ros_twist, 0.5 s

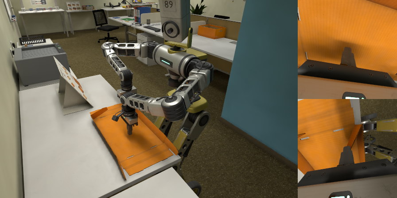R 303 -122 64, 0 0 -100, -100 0 0, 0. L 389 75 29, 1 0 -100, 0 -100 0, 0. Base. Camera 741 861 727, -45 -74 -50, -86 52 0

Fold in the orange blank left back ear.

right_twist: {linear: {x: 0.133, y: 0.096, z: 0.004}, angular: {x: 0.00, y: 0.00, z: 0.00}}
right_gripper: {position: 0.000}
left_twist: {linear: {x: 0.109, y: 0.112, z: 0.097}, angular: {x: 0.00, y: -0.13, z: -0.01}}
left_gripper: {position: 0.000}
cmd_vel: {linear: {x: 0.000, y: 0.000}, angular: {z: 0.000}}
